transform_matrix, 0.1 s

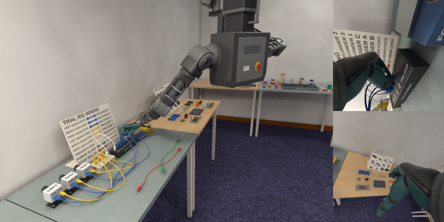R 400 -352 622, 0 0 -100, 100 0 0, 96, tips 15 -12 123, 21 106 124, 4 106 125, -13 107 122. L 531 483 67, -33 69 -64, -89 -45 -3, 2, tips 16 -36 123, 15 -61 125, 7 -45 63, -10 -43 56. Base. Camera -695 1004 681, 77 -56 -30, -60 -80 -4
right matrix: 0.000 1.000 0.001 0.400 1.000 0.000 0.001 -0.352 0.001 0.001 -1.000 0.622; gripper: 0.096; thumb: 0.015 -0.012 0.123; index: 0.021 0.106 0.124; middle: 0.004 0.106 0.125; ring: -0.013 0.107 0.122
left matrix: 0.313 -0.890 -0.331 0.531 -0.560 -0.454 0.693 0.483 -0.767 -0.031 -0.640 0.067; gripper: 0.002; thumb: 0.016 -0.036 0.123; index: 0.015 -0.061 0.125; middle: 0.007 -0.045 0.063; ring: -0.010 -0.043 0.056
base: 0.000 0.000 0.000

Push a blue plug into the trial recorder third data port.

right matrix: 0.000 1.000 0.000 0.399 1.000 0.000 0.000 -0.352 0.000 0.000 -1.000 0.622
left matrix: 0.308 -0.890 -0.337 0.525 -0.563 -0.456 0.689 0.483 -0.767 -0.023 -0.641 0.057; gripper: 0.000; thumb: 0.023 -0.072 0.104; index: 0.024 -0.021 0.101
